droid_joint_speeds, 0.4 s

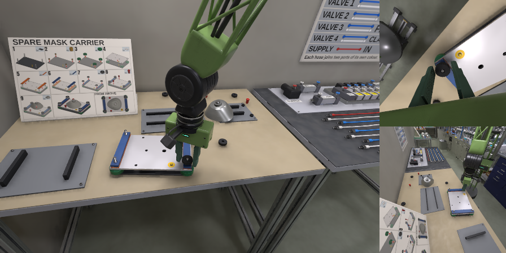R joints -11 38 119 0 24 -98, 734 128 45, 0 0 -100, 95 32 0, 37. Torso joints 641. Base. Camera 500 435 446, 49 -65 -58, -77 -64 6

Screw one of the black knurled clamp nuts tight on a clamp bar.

[0.00, 0.00, 0.00, 0.00, -0.01, -1.52, 0.64, 0.000, 0.000, 0.000, 0.000]
